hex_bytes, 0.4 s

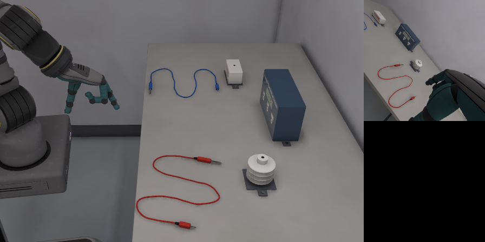R -179 491 711, 0 100 0, 99 0 15, 61, tips 13 -11 103, 13 89 104, 5 37 63. Base. Camera 791, 1 59 80, 100 -1 0

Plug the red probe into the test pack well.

8068058008008008003FA800800800800800800800800800A6BD53732
